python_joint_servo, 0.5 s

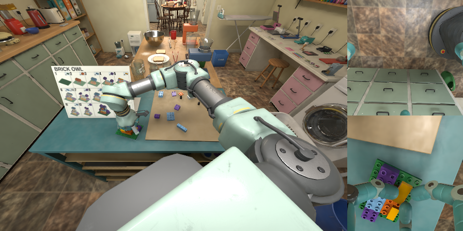R joints 86 17 -97 97 -130 103 102, 485 -40 921, 3 -6 -100, -60 79 -7, 18, tips 0 -18 133, 14 9 132, -14 9 132. L joints 104 80 -85 118 -128 133 -100, 359 429 1095, 0 0 -100, 0 -100 0, 142, tips 0 82 147, 71 -41 147, -71 -41 147. Torso joints 405. Base. Head -32 50. Camera 91 -38 1435, 54 -34 -77, -53 -85 0
right.servo_j([1.495, 0.295, -1.693, 1.689, -2.269, 1.795, 1.772])
right.gripper.move(0.018)
right.move_thumb(0.000, -0.018, 0.133)
right.move_index(0.014, 0.009, 0.132)
right.move_middle(-0.014, 0.009, 0.132)
left.servo_j([1.821, 1.401, -1.490, 2.051, -2.238, 2.327, -1.751])
left.gripper.move(0.142)
left.move_thumb(0.000, 0.082, 0.147)
left.move_index(0.071, -0.041, 0.147)
left.move_middle(-0.071, -0.041, 0.147)
torso.move(0.405)
base.move(0.000, 0.000, 0.000)
head.move(-0.557, 0.873)

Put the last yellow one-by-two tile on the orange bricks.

right.servo_j([1.468, 0.193, -1.712, 1.533, -2.267, 1.751, 1.683])
right.gripper.move(0.017)
right.move_thumb(0.000, -0.018, 0.132)
right.move_middle(-0.014, 0.008, 0.132)
left.servo_j([1.821, 1.400, -1.490, 2.053, -2.237, 2.327, -1.749])
head.move(-0.556, 0.873)
